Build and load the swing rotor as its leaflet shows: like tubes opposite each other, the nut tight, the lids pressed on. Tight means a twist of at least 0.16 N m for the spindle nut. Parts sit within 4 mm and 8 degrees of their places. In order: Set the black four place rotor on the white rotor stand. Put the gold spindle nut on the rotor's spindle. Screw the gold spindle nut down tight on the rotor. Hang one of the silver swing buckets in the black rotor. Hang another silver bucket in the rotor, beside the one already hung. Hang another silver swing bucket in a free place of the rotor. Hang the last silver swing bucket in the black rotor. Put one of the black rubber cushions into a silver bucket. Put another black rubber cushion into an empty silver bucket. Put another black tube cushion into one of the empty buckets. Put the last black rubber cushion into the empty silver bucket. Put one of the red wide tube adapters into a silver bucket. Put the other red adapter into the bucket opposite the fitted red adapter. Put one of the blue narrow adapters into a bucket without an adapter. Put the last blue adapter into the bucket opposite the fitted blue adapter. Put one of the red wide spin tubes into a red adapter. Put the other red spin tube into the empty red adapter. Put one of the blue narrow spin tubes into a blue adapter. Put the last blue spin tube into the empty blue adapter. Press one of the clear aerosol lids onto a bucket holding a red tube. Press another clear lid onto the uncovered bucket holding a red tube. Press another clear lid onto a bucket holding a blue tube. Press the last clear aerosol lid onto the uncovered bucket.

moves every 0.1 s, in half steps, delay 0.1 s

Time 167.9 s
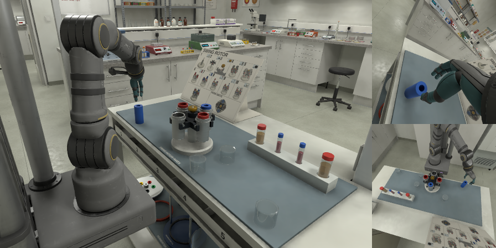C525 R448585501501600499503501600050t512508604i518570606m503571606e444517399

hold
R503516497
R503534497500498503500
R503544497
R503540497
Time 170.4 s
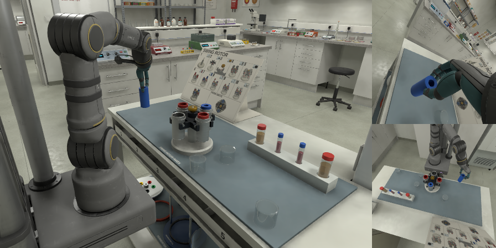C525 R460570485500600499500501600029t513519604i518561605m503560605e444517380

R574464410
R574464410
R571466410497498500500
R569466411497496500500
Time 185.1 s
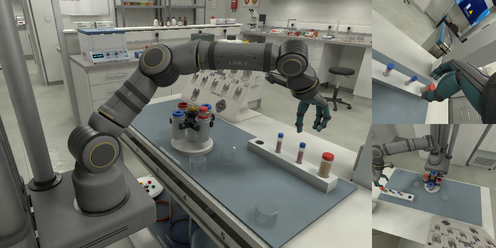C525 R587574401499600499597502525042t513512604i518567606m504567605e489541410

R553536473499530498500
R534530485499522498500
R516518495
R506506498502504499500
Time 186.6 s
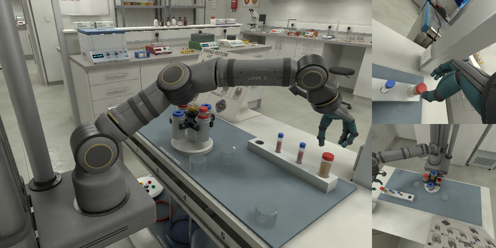C525 R597580396499600499600501506042t513512604i518567606m504567605e494547408

R497542497
R499540498
R499530498
R500520500t500503500i500497500m500497500
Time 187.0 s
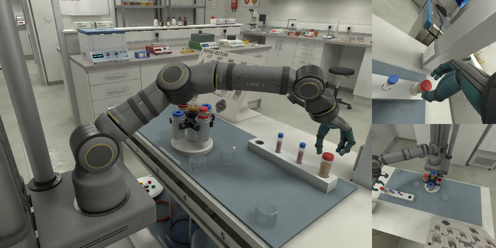C525 R596588396499600499600501506042t513512604i518567606m504567605e494548410

R502512499t500509500i500491500m500491500
Rt500512500i500488500m500488500
Rt500511500i500488500m500488500
R500500500t500504500i500494500m500494500
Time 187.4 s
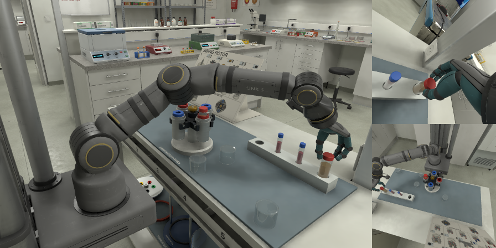C525 R596590396499600499600501506025t513520605i518558606m504557606e494548411

Rt500502499i500497499m500500499
Rt501508498i499495498m500499499
Rt501514496i499492497m500498498
R499496498t501515496i499491497m500496498
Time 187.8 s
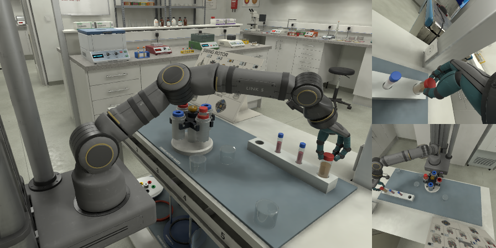C525 R596590396499600499600501506023t513520605i518556606m504556605e494548411

R499476498t501509498i500494498m500498499
R499450498
R496422501
R491404505e499488483
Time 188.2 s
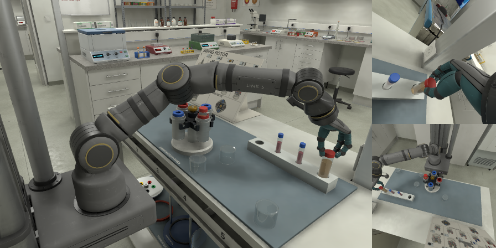C525 R596584396499600499600501506022t513521604i518556605m503556605e493546409

R472396520500498500500e485478497
R452402533t501511497i499492498m500497499
R429418549498496501500t501512497i499491498m500496499
R413436557t501513497
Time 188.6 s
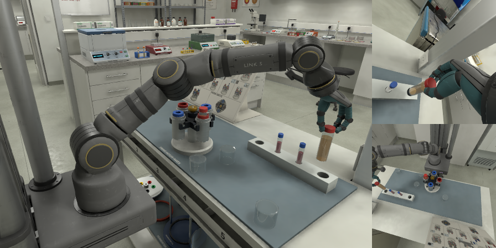C525 R590566400499600499600501507022t513521604i518556605m503556605e487540411

R403454565
R400466567500498500500e394454550
R399472569e393462542
R397474567500498503500e394472534
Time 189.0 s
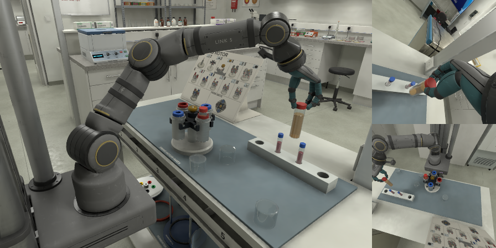C525 R572557412500600499600500509021t513522604i518556606m503556605e468531420

R396476568500498503500e395480526
R397476570e398490523
R397476570500496503500e402500525
R397474570
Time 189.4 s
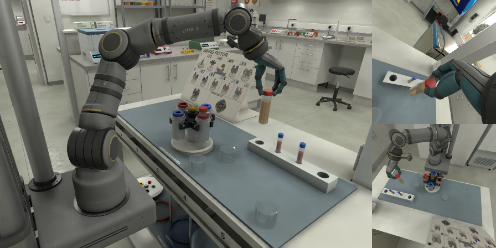C525 R553553425500600499600500510021t513522604i518556606m503556605e448528425

R397474570
R397472573498498501500
R398472571
R398474571500498500500
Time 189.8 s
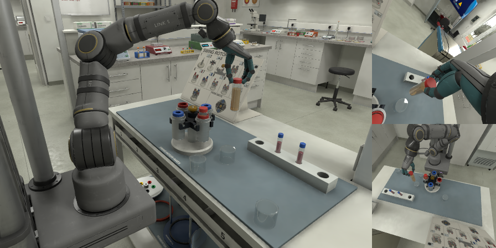C525 R533548438499600499599501511021t512522604i518556606m503555605e432532429

R397476570501498502500
R397478570500496503500
R399484569
R403494565e445538508
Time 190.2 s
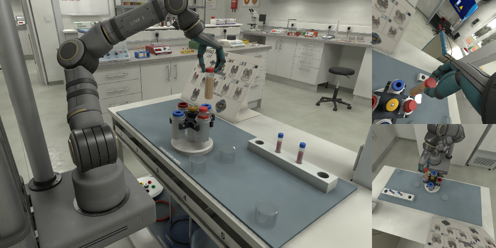C525 R514543451499600499599501513021t512522604i518556606m503555605e420537430

R417514556500498500500
R434534545
R460546530t501510497i500492497m500497499
R481544515498498501500t501512497i500491497
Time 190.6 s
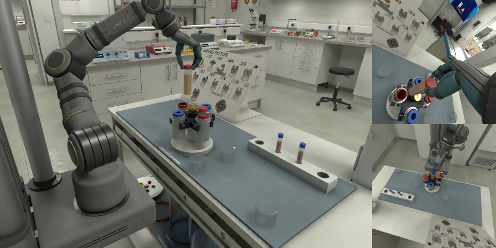C525 R499547461500600499599501514021t512522604i518556606m503555605e410545431

R495530504
R500514500t501508498i499494498m501498499
hold
hold
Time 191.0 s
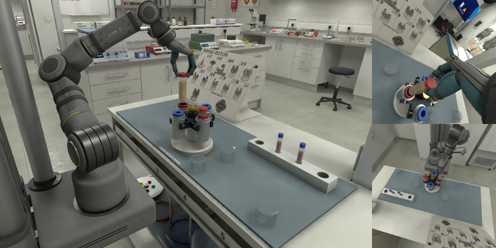C525 R497552463499600498599501515022t512521604i518556605m503556605e408546431

Rt502509498
hold
hold
R504498499
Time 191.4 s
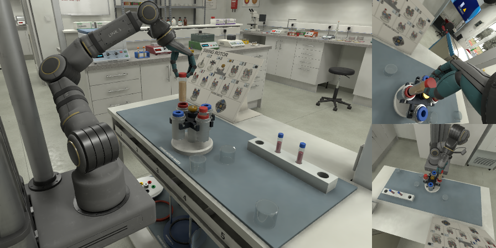C525 R497552463499600498599501515022t513521604i518556605m504556605e408546431

R506498498
hold
R503500497
hold
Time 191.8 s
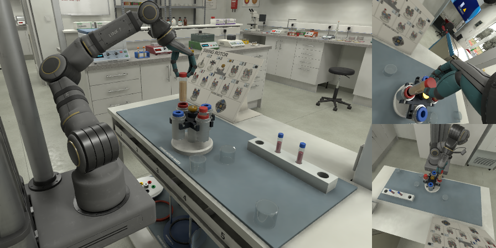C525 R498552463499600498599501515022t513521604i518556605m504556605e409546431

hold
hold
R503504497501500502500
R503512497
R503522497
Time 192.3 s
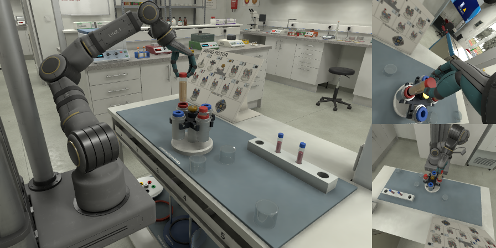C525 R498553462499600498599502515022t513521604i518556605m504556605e408546431

R503532497
R502542499
R502552499
R503560497
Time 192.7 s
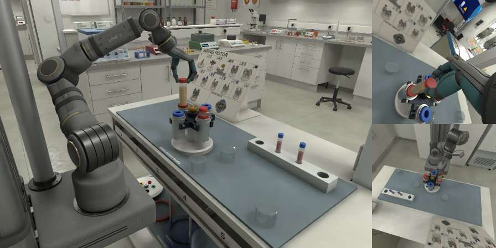C525 R498559462498600499599502515022t513521604i518556605m504556605e405549431

R503562497
R503556497e484524503
R502546499t500508498i500495499e487522503
R502532499t500503500i500498500m500499500
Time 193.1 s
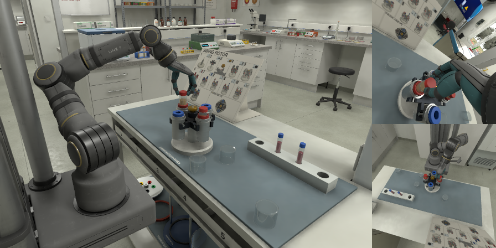C525 R498570462499600498599502515022t513521604i518556605m504556605e402553431

R503518497t500499500i500501500m500501500
R503508497t500498500i500501500m500501500
Rt500498500i500502500m500502500
Rt500498500i500503500m500503500
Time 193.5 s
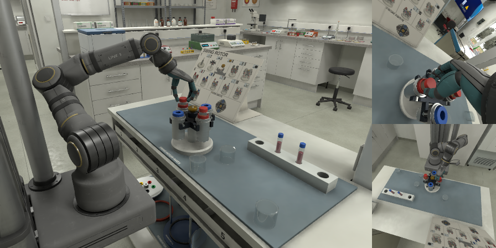C525 R498574462499600499599502515025t513519604i518557605m504557605e402554431

Rt500495500i500506500m500507500
Rt500494500i500507500m500509500
Ri500506500
Rt500497500
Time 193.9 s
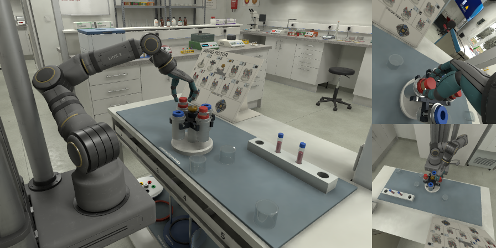C525 R498574462499600499599502515037t512514604i518564605m504564605e402554431

Ri500502500
R503482497
R506462498t500503500i500498500m500498500
R527454489t500506500i500495500m500495500
